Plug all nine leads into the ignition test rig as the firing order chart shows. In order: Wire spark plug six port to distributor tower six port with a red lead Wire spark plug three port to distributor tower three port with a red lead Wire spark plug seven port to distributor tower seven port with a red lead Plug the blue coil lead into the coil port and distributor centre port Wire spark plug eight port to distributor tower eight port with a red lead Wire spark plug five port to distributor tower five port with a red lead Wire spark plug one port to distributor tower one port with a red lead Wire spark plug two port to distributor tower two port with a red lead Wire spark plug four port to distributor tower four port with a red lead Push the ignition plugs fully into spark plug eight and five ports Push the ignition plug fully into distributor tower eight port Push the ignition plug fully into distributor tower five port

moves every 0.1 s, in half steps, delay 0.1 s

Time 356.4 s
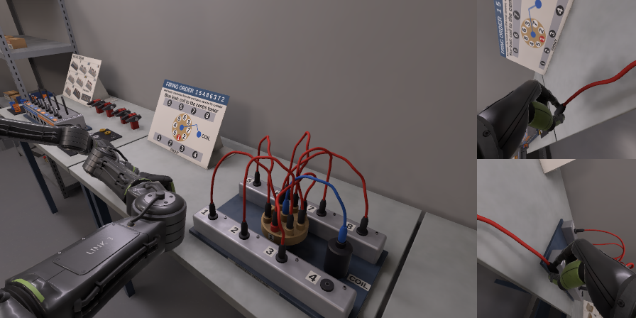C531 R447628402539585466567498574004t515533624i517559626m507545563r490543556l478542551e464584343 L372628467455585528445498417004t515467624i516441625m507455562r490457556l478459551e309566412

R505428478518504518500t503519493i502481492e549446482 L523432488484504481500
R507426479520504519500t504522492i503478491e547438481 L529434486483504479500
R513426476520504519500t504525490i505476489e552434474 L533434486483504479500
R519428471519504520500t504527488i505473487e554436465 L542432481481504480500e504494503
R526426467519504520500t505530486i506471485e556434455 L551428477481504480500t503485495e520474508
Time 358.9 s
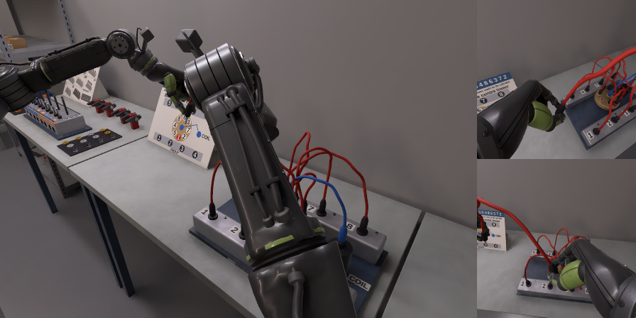C531 R497561370467583545579499561004t517533624i516559626m507545563r490543556l478542551e510561271 L463568434532586460427496432004t517467624i516441625m507455562r490457556l478459551e356548419

R547498477512502510500 L569492473490502489500e561502488
R543496479512502510500 L564492475492502488500t501484495i502515495e556508488
R532498484510502506500 L547496481494502492500t500486495i501514495e546508489
R519498488506502504500 L528498489496500496500
R506496495 L508496494498500496500i502514495
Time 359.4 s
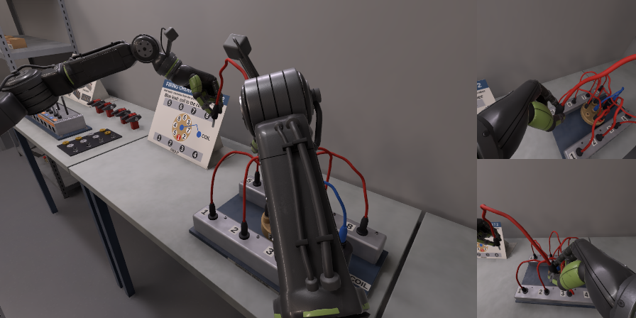C531 R508561365462576553580499560004t516533624i516559625m507545563r490543556l478542551e509566260 L481566427538580453425497434004t517467624i516440626m507455562r490457556l478459551e371549416

L497498499
L496498500
hold
hold
hold
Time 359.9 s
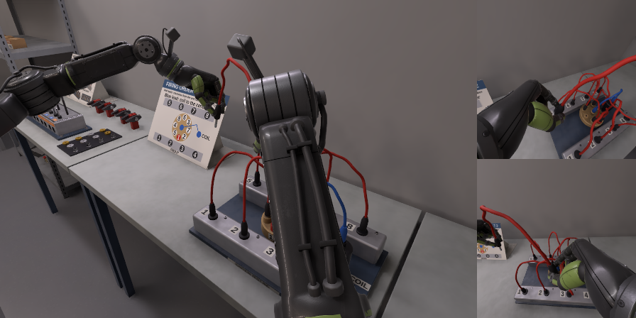C531 R509561364461575554581499559004t516533624i516559625m507545563r490543556l478542551e509566259 L482566427539579453425498434004t517467624i516440626m507455562r490457556l478459551e372549415

R496498500 L493498499
R492498502
Rt500515495
hold
hold
